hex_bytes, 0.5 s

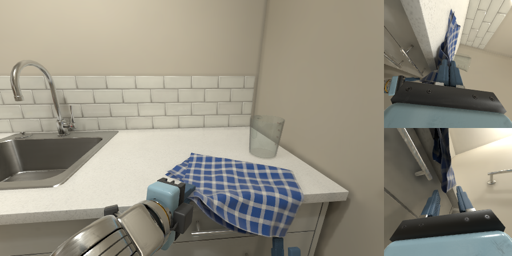R 239 415 315, 7 -89 45, 26 -42 -87, 42. L -10 247 316, 39 28 88, 11 -96 26, 7. Camera 1201, 0 29 96, 100 0 0

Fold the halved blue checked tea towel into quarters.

8018149627957FF80C8ED800800800800800800ED7
